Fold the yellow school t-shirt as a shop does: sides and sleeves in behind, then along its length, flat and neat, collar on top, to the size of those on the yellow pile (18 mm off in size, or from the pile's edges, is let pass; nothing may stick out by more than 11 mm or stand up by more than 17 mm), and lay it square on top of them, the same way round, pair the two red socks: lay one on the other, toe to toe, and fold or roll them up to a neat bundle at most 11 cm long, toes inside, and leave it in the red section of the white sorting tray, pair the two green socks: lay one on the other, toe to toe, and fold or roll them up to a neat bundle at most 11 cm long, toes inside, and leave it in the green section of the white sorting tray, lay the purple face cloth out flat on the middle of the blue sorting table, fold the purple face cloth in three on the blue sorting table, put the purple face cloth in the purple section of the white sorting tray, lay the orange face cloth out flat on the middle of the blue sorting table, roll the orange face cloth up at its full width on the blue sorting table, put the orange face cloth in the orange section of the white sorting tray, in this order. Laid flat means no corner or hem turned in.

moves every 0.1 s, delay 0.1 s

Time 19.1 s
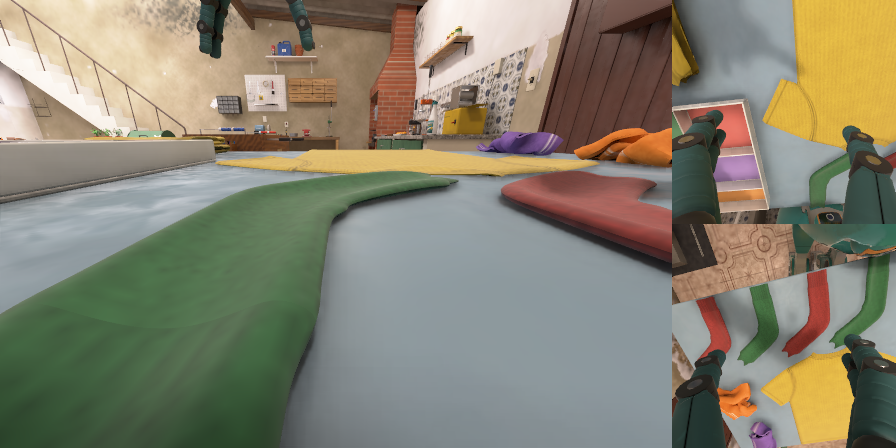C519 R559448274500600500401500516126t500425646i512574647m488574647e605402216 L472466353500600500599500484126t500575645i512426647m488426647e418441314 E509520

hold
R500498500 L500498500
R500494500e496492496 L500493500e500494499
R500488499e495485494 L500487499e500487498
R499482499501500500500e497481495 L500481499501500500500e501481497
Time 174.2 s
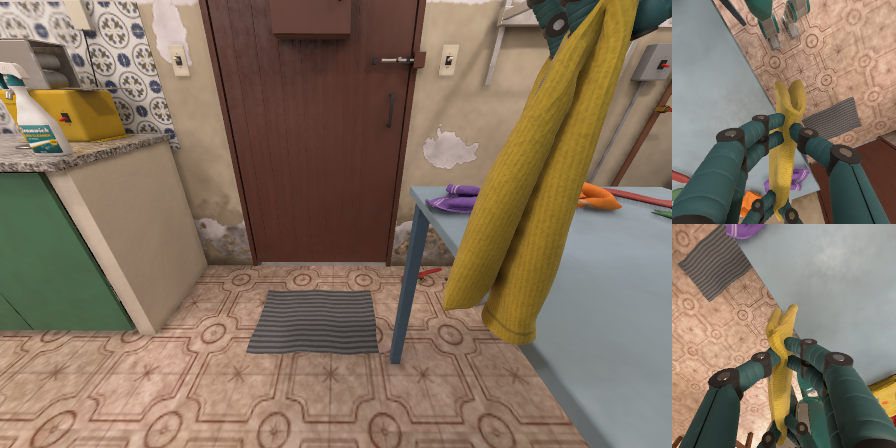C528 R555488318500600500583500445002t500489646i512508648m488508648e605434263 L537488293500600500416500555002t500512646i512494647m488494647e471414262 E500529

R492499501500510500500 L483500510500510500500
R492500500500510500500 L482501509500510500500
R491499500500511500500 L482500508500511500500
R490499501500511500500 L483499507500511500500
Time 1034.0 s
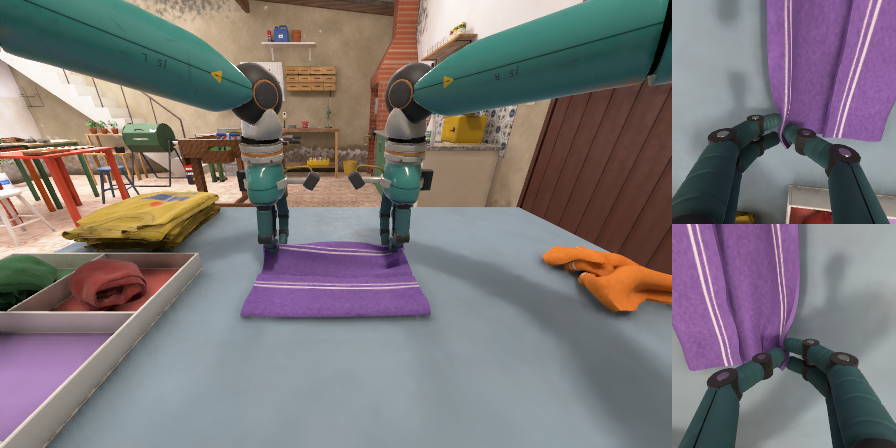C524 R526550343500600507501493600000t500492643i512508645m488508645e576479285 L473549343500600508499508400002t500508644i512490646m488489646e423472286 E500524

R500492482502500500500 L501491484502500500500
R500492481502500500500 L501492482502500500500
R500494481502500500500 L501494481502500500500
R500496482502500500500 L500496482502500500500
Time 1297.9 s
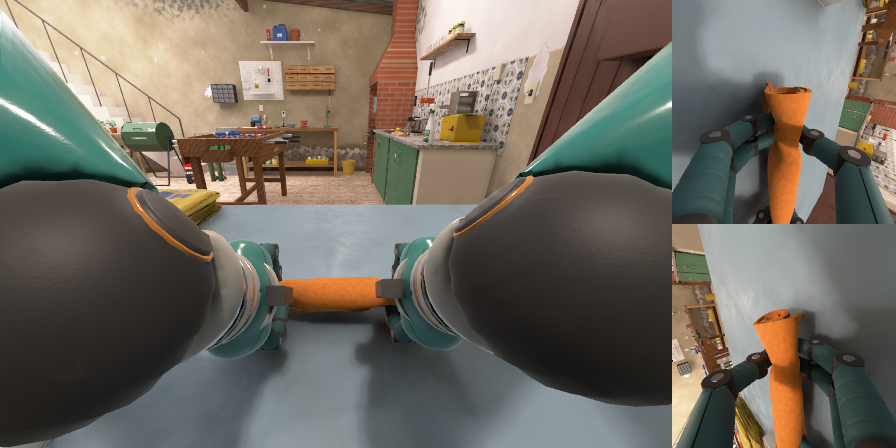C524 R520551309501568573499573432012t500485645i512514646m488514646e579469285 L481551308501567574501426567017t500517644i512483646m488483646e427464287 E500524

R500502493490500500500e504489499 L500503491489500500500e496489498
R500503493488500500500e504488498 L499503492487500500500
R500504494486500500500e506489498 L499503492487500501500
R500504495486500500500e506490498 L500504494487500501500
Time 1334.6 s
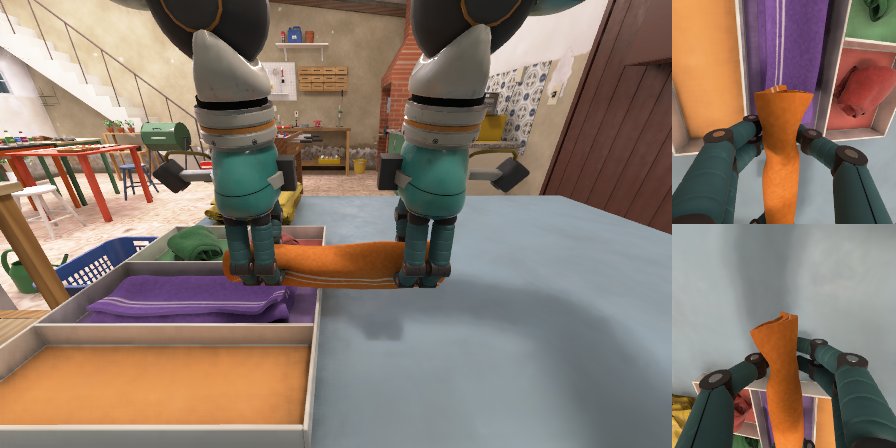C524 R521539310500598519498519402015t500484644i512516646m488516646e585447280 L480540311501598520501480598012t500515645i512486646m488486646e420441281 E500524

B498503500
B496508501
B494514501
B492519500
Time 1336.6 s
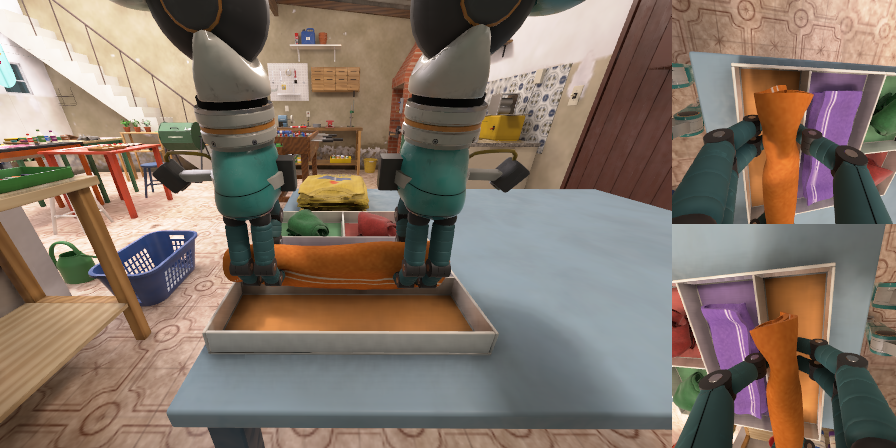C524 R521539310501598519499520402015t500484644i512516646m488516646e585447281 L480540311501598520501480598012t500515645i512486646m488486646e420441282 E500524

hold
hold
hold
hold
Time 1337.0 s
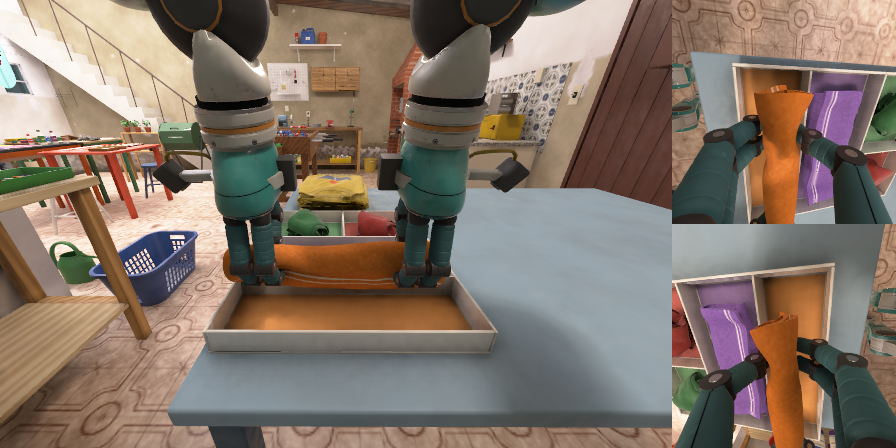C524 R521540310500598519498519402015t500484644i512516646m488516646e585447280 L480540311501598520501480598012t500515645i512486646m488486646e420441281 E500524

hold
hold
hold
R501501501 L502501501
R503501502 L503501502
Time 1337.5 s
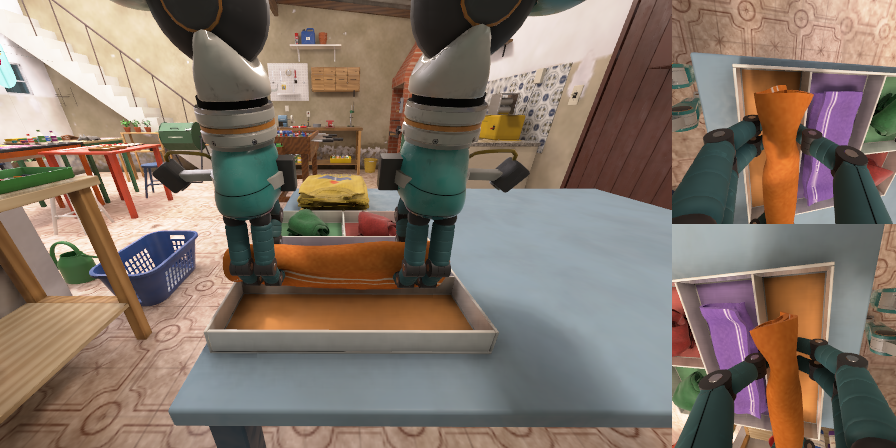C524 R521540310500598519498519402015t500484644i512516646m488516646e585448280 L480540311501598520501480598012t500515645i512486646m488486646e420442281 E500524

R505502503 L505501502
R505502504501500500500 L505501502501500500500
R505502504 L505502502
R504502503 L505502502
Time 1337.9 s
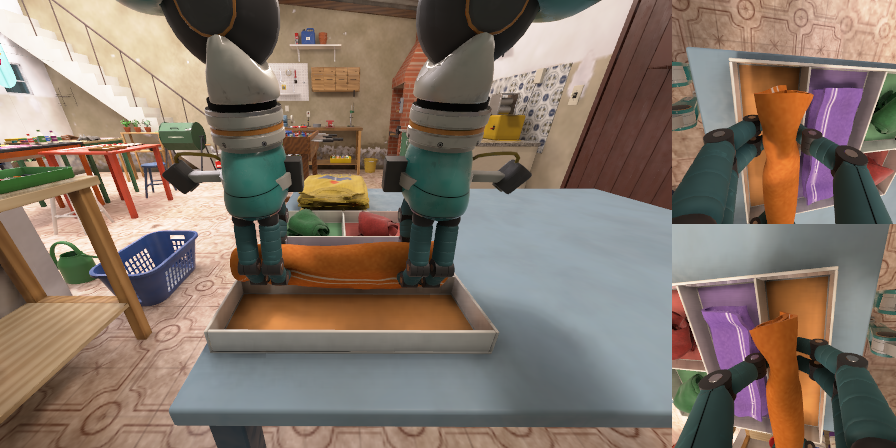C524 R523540312500598520498520402015t500484644i512516646m488516646e586448280 L482540312501598520501480598012t500515645i512486646m488486646e422442282 E500524

R504502503 L505502502
R504502503501500500500 L504502503501500500500
R502503503 L502503502
R501505502501500500500 L501504502501500500500
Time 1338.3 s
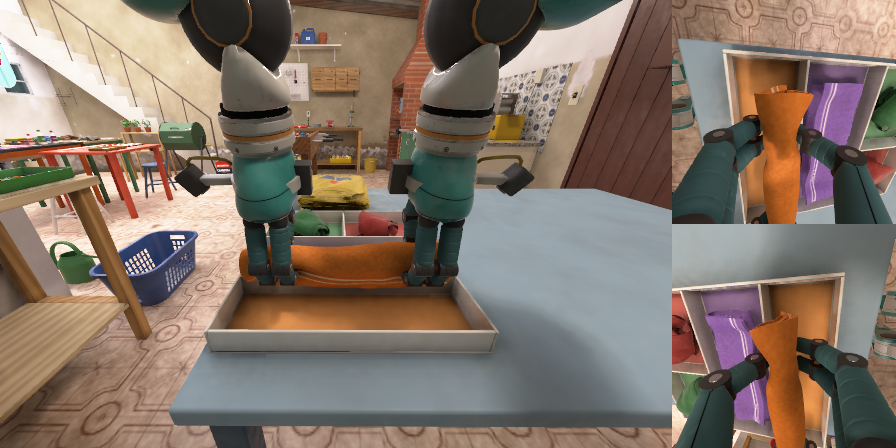C524 R525541313500598521498521402015t500484644i512516646m488516646e587449280 L484541313501598521501479598012t500515645i512486646m488486646e424443283 E500524

R500506502501500500500 L500505502
R500505502501500500500 L500505502502500500500
R500505502501500500500i500497500 L500505502
R500505501502500500500 L500506501501500500500
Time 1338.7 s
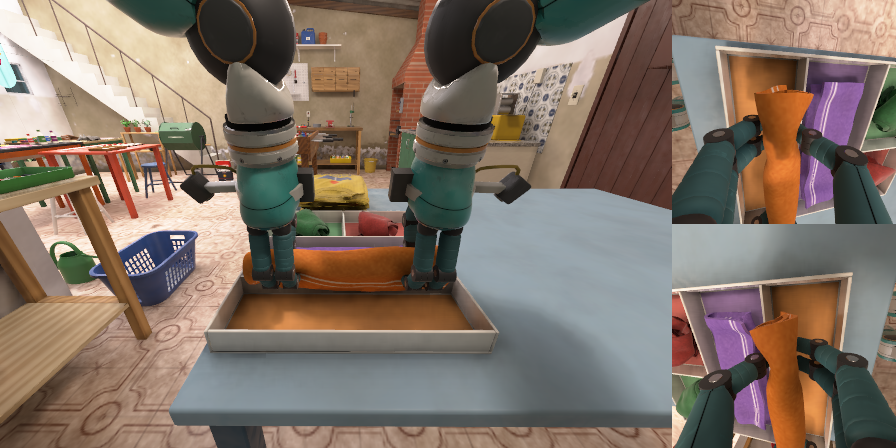C524 R525543314500598522498522402015t500484644i512516646m488516646e587450280 L484543314500597523501477597012t500515645i512486646m488486646e425444283 E500524

R500506501t500503499 L500506501501500500500
R500506501 L500506501
R501506501501500500500m500497499 L500506501501500500500
R501506501502500500500 L500506500502500500500
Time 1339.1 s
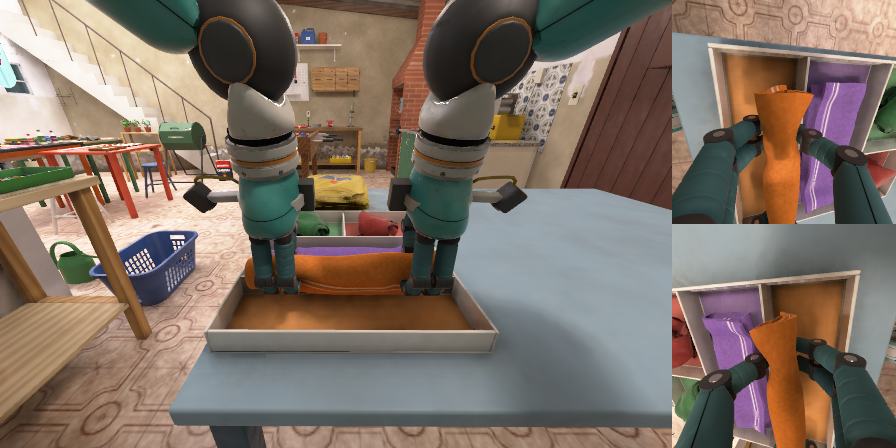C524 R525546314500597524499524403015t500484644i512516646m488516646e586452281 L484546315500597524501476597012t500515645i512486646m488486646e425446284 E500524

R500506500 L500505500502500500500
R500506500502500500500 L500505500502500500500
R500506500 L499505500
R499506500501500500500 L499506500501500500500
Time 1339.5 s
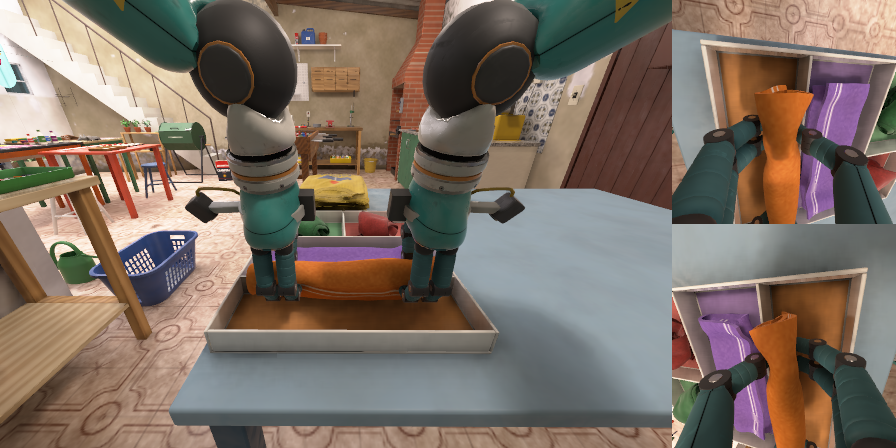C524 R525549315500596527499527404015t500484644i512516646m488516646e586454281 L484548315500596527501473596012t500515645i512486646m488487646e426448285 E500524

R499505499 L499506499501500500500
R499504498 L499505498
R500504497499500500500 L500504496499500500500
R501504496497500500500 L501504496497500500500
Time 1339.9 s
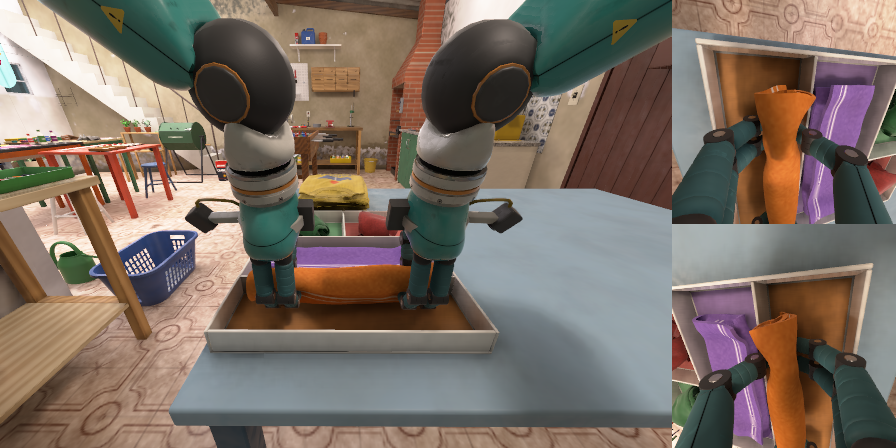C524 R525551314500596527498527404015t500484644i512516646m488516646e586455282 L484551314500596527501473596012t500515645i512486646m488487646e426449285 E500524

R501504496496500500500 L501504497496500500500
R500503497495500500500 L501503497495500500500
R500503497495500500500 L500503497494500500500e502501501
R500503497494500500500e497500501 L500503497494500500500
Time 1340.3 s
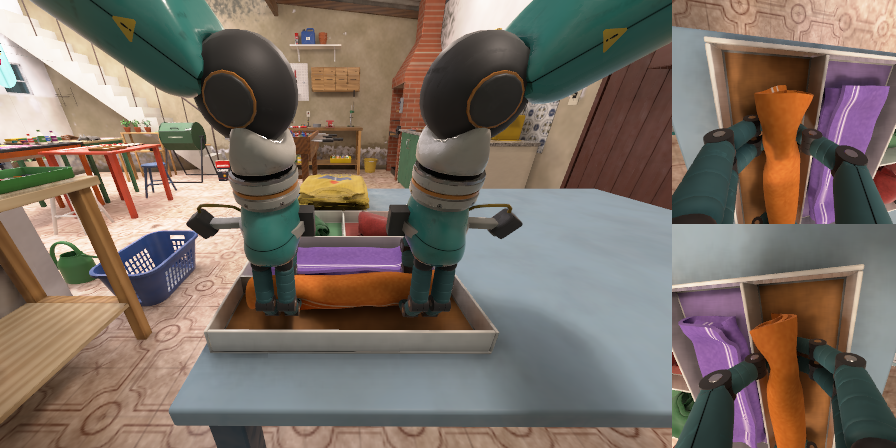C524 R525552313500598521498521402015t500484644i512516646m488516646e586456282 L484552313500598521501479598012t500515645i512486646m488487646e426450285 E500524

R500503497494500500500 L500503498495500500500
hold
Rt500503499
hold
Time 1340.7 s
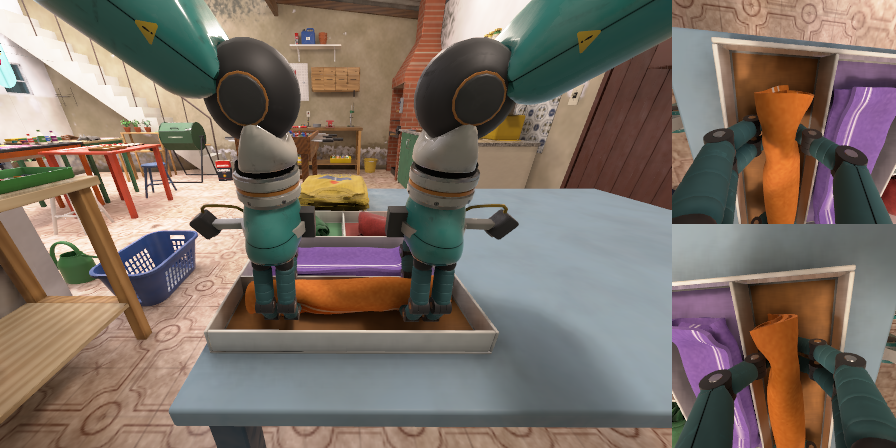C524 R525553311500599515499515401014t500484644i512516646m488516646e585456282 L484553312500599515501485599012t500515645i512486646m488486646e426451285 E500524

hold
L500500500499500500500t500497499i500502500m500502500
R500499501499500500500t500500501i500500499m500499500 L500499501498500500500t500499500i500499500m500499500
Rt500495501i500504500m500503500 L500499501498500500500t500505501i500495501m500495501
R500499501t500494501i500505500m500504500 L500499501t500507501i500493501m500493501
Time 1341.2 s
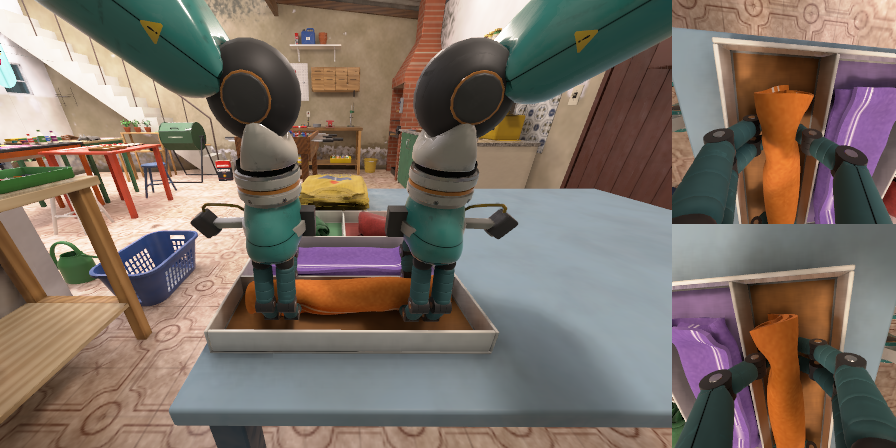C524 R525553312500599514498514401017t500483645i512517646m488517646e585456282 L484553312500599513501487599015t500516645i512484646m488484646e426451285 E500524

R500499500t500492500i500506500m500506500 L500499501501500500500t500508500i500492500m500492500
R500498501501499500500t500494500i500504500m500505500 L500498501t500506500i500495500m500495500
R500497501t500495500i500504500m500505500 L500498501t500505500i500495500m500495500
R500498501501500500500t500498500 L500498500i500497500m500497500
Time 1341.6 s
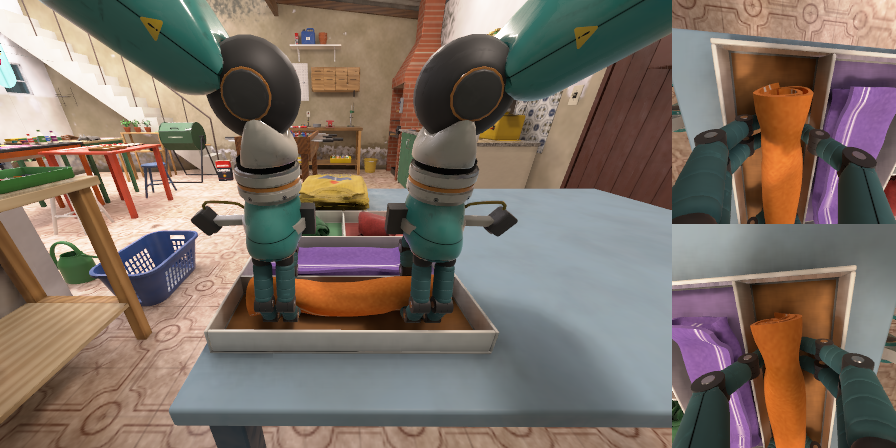C524 R525552312500599515499515401031t500475645i512523646m488523646e585456282 L484552312500599514501486599031t500525645i512477647m488477647e426451285 E500524

R500498500t500497500i500504500m500503500 L500498500t500503500i500496500m500496500
R500498500t500498500 L500498500
R500498501t500497500i500504500m500504500 L500497501t500503500i500496500m500496500
R500498501m500503500 L501497500
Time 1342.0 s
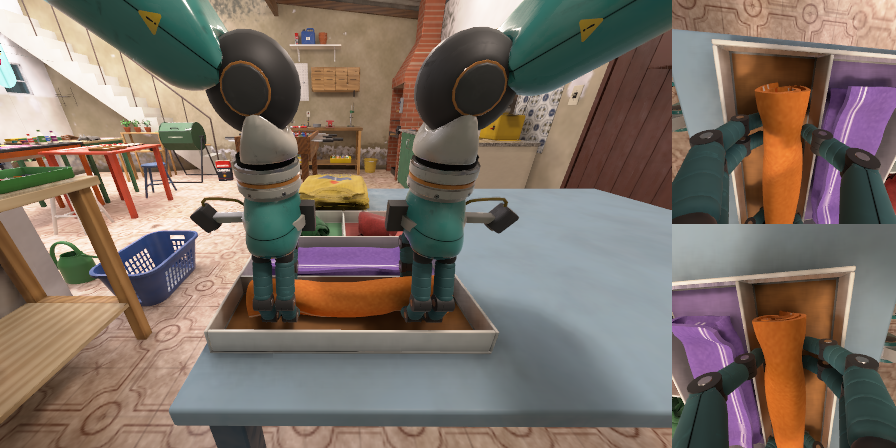C524 R525552312500599515499515401038t500472645i512527646m488527646e585455282 L484551313500599514501486599038t500528645i512473647m488473647e426450285 E500524

R500498501 L501497500t500502500
R500498500
hold
hold
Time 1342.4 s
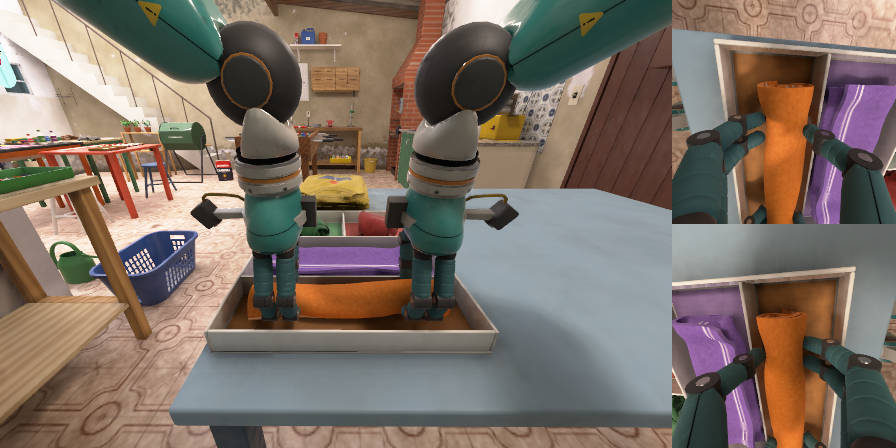C524 R525551312500599515499515401041t500470645i512529646m488529646e585455282 L484551313500599514501486599042t500530645i512471647m488471647e426450285 E500524

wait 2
R500500499t500499500i500501500m500501500 L500500500501500501500t500501500i500499500m500499500
R501500498t500497500i500502500m500502500 L500499500t500503500i500498500m500498500
R501499497 L500498499501500500500
R500498498t500497500i500503500m500503500 Lt500503500i500497500m500497500
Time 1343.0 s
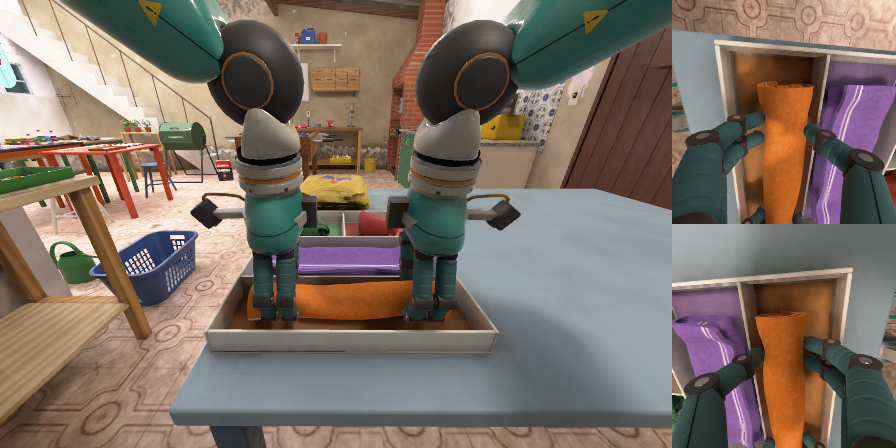C524 R525551312500599515499515401045t500468645i512530646m488530646e586455282 L484550312500599515501485599045t500532645i512470647m488470647e426449285 E500524

R500497498 L500498499
R501497498499500500500t500496500i500504500m500504500 Lt500504500i500496500m500496500
R501497498i500504500m500504500 L501497499
R500497499499500500500t500496500i500504500m500504500 L501496499499500500500t500504500i500496500m500496500
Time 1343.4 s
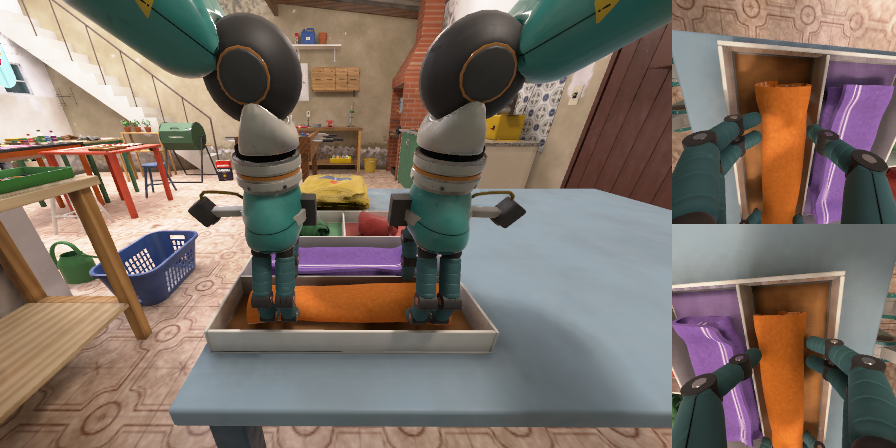C524 R525549311500599515499515401052t500465645i512534646m488534646e586454281 L484550312500599516501484599052t500535645i512466647m488466647e426449285 E500524

R500496499t500496500i500505500m500505500 L500495499498500500500t500504500i500496500m500495500
R500495499498500500500t500496500 L499496499i500496500
R500494499t500495500i500505500m500505500 L500494499498500500500t500505500i500495500m500495500
R500493500497500501500 L500492499497500500500
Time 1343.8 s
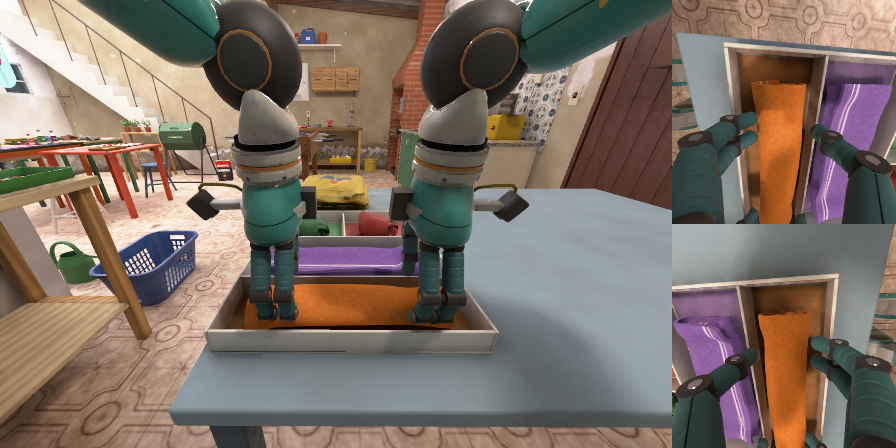C524 R525547310500599512499512401061t500460645i512538646m488538646e587453281 L484547311500599513501487599061t500539645i512462647m488462647e426448284 E500524

R499490500497500501500t500497500i500503500m500503500 L500490500497500500500i500496500m500497500
R499488501497501500500i500502500m500502500 L500489501497500500500t500502500i500498500m500498500
R499487501497500500500 L500488501
R500488501497500500500 L500489500498500500500
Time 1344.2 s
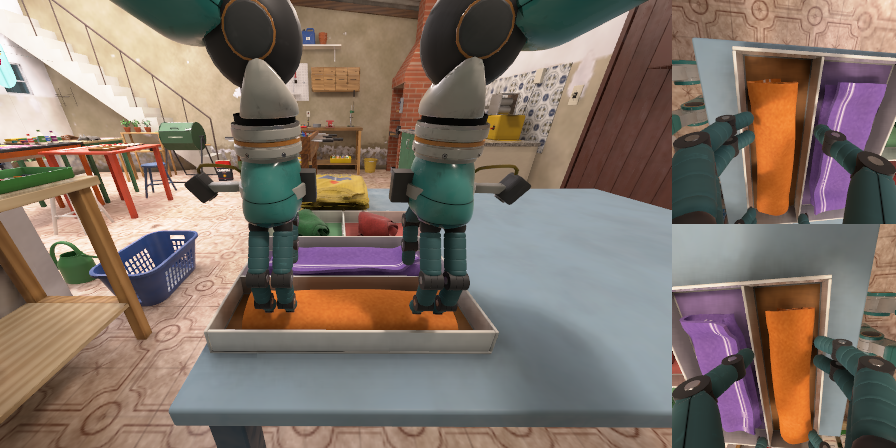C524 R525543310499600508499508400066t500458645i512541646m488541646e587451280 L484543312500600509501491600067t500543645i512459647m488459647e424446284 E500524

R500492500 L501493499498500500500
hold
L500500500
hold
hold
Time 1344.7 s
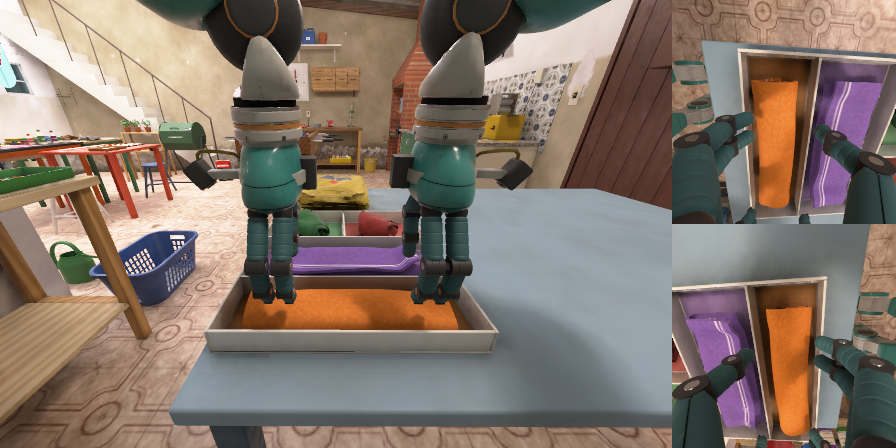C524 R525541310500600507499507400067t500458645i512541646m488541646e587450280 L485541311500600507501493600067t500543645i512459647m488459647e424445284 E500524

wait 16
R505499500t500492500i500508500m500508500 L496499500t500508500i500491500m500491500
R510499500t500488500i500512500m500512500 L490499500t500511500i500488500m500488500
R515498499 L484497500t500510500
R518498499 L479496499499500500500
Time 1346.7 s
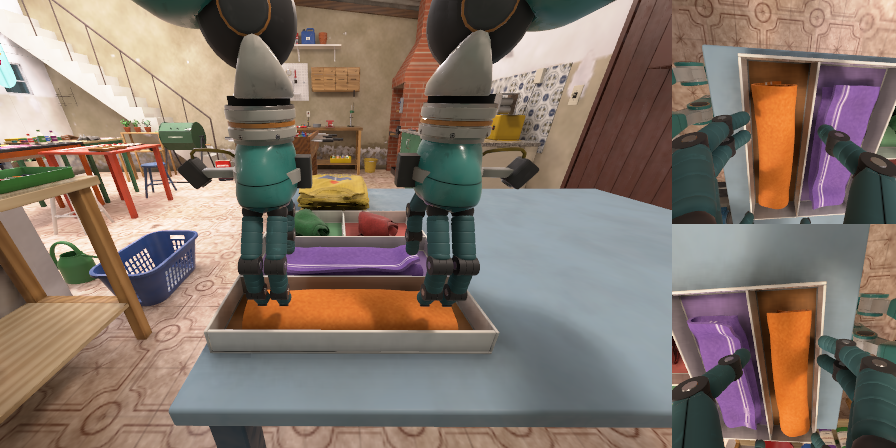C524 R528540310500600507499507400083t500449646i512550647m488550647e591450279 L482541311500600508501492600083t500551646i512450647m488450647e421445283 E500524

R521497499i500502500e514494492 L478495500
R522496499499500499500 L478496500
R522495499 L479495499e484494492
R523496497 L479494499499500500500e485493491
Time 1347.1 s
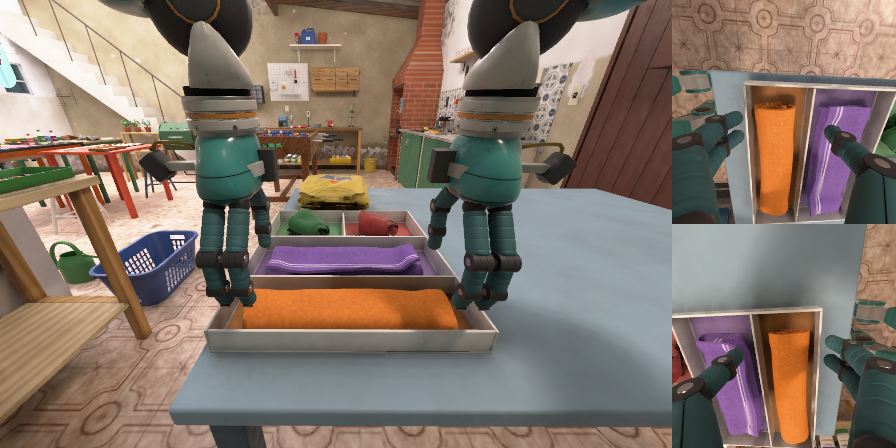C524 R537538310500600506499506400090t500446645i512553647m488553646e597447275 L472538311500600507501493600090t500554646i512447647m488447647e413443279 E500524

R522496497 L479495498
R522497498 L479497497
R519497499 L480498498
R515497499499500500500 L483498499499499500500
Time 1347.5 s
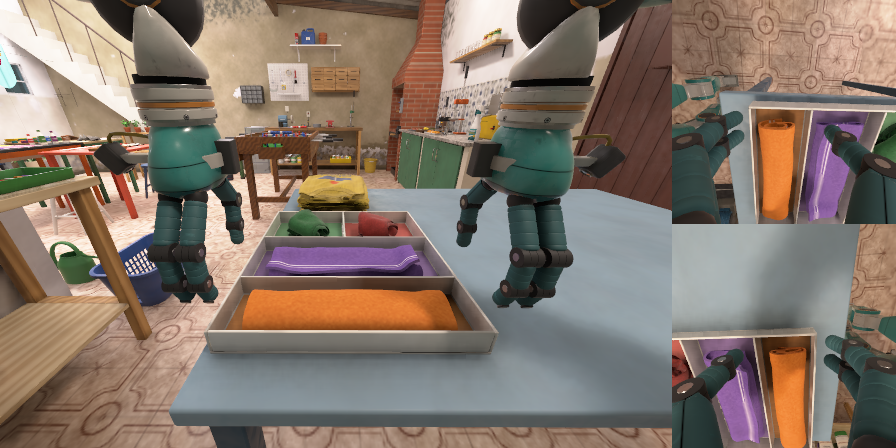C524 R546537309500600506499506400090t500446645i512553647m488553646e604446270 L463537310500600506501494600090t500554646i512447647m488447647e405441276 E500524

R511497500 L487498499
R508498500 L491499499
L495499499
hold
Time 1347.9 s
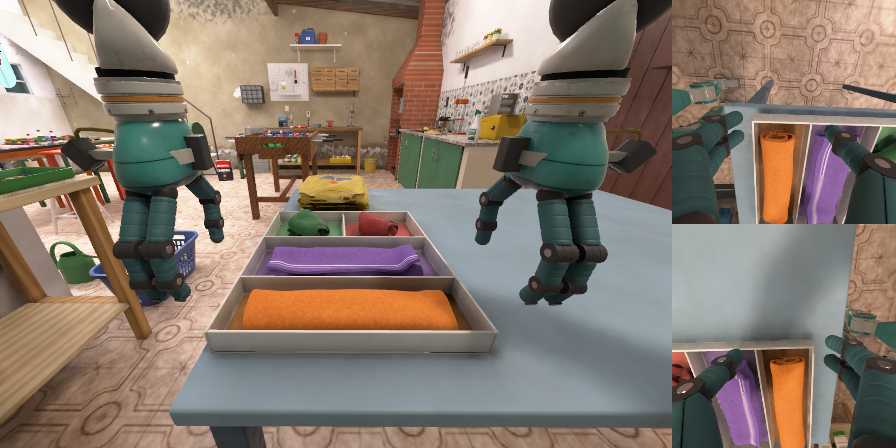C524 R551536308500600505499505400090t500446645i512553647m488553646e607446268 L458536310500600505500495600090t500554646i512447647m488447647e402441274 E500524

R500500500
hold
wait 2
R497500505t500510500i500492500m500491500
R493499510t500514500i500488500m500487500
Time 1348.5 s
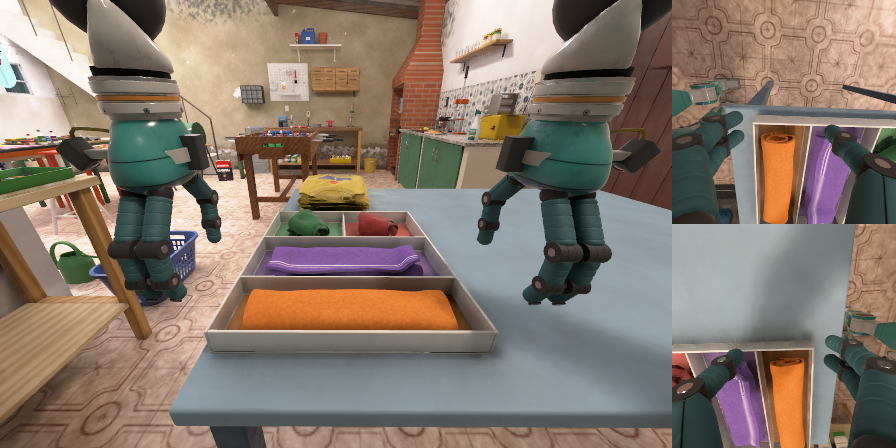C524 R551536309500600505499505400090t500446645i512553647m488553646e606446268 L458536310500600505500495600090t500554646i512447647m488447647e402441274 E500524

R490500516499500500500t500512500i500488500m500488500
R489502521498500500500i500488500m500488500
R487503522498499500500i500490500m500495500
R487503520498499500500t500503500i500495500m500495500
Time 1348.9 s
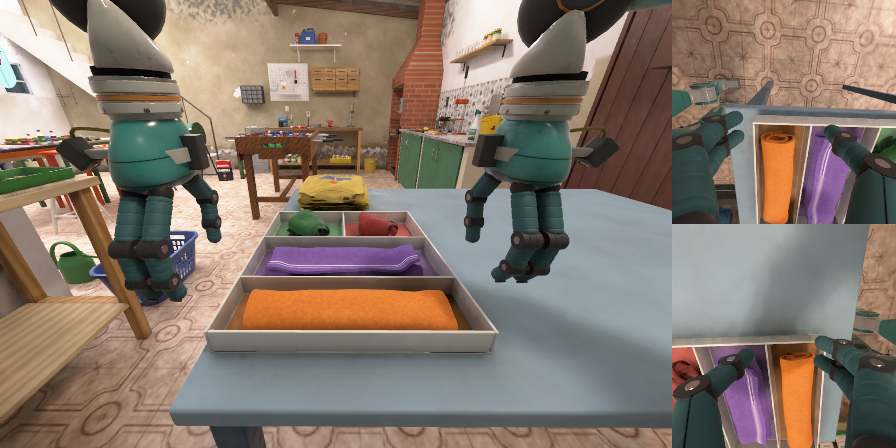C524 R546537316500600503499503400062t500459646i512538647m488538646e600449273 L458536310500600505500495600090t500554646i512447647m488447647e402441274 E500524

R487503518t500504500i500496500m500496500
R486503518499500500500t500505500m500496500
R486502518498500500500t500505500
R486503519i500497500m500498500
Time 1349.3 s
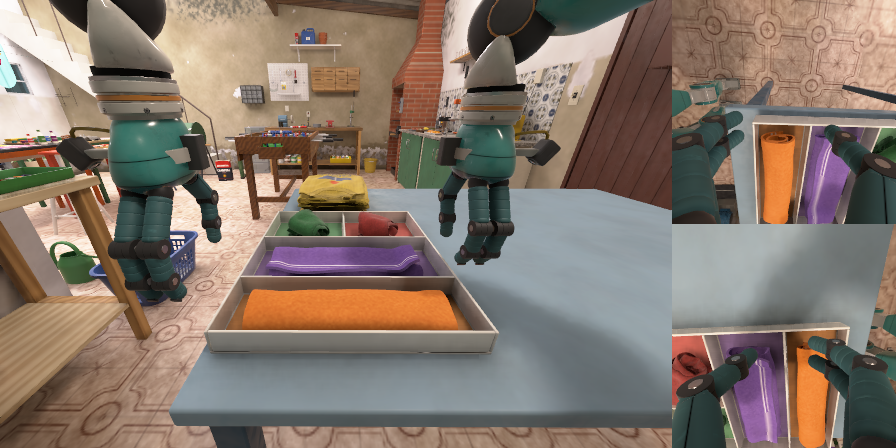C524 R540538324500600500499500400053t500463646i512534647m488534647e591452279 L458536310500600505500495600090t500554646i512447647m488447647e402441274 E500524

R486504519499500500500t500503500i500497500m500497500
R486505518499500500500t500505500i500495500m500495500
R486506517t500505500i500495500m500495500
R486508516t500505500i500495500m500495500
